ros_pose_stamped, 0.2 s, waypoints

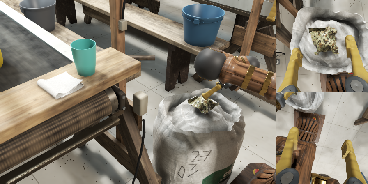R 375 -145 957, 0 0 -100, 0 -100 0, 100. L 457 90 658, 57 4 -82, 8 -100 0, 100. Camera -31 983 1344, 59 -55 -59, -68 -74 1
right_pose: {position: {x: 0.3752, y: -0.1450, z: 0.9575}, orientation: {x: 1.000, y: 0.000, z: 0.000, w: 0.001}}
right_gripper: {position: 0.1000}
left_pose: {position: {x: 0.4574, y: 0.0905, z: 0.6584}, orientation: {x: -0.953, y: -0.040, z: -0.301, w: 0.011}}
left_gripper: {position: 0.1000}

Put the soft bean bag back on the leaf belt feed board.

right_pose: {position: {x: 0.3753, y: -0.1451, z: 0.9573}, orientation: {x: 1.000, y: 0.000, z: 0.000, w: 0.001}}
left_pose: {position: {x: 0.4606, y: 0.0911, z: 0.6521}, orientation: {x: -0.953, y: -0.039, z: -0.301, w: 0.010}}
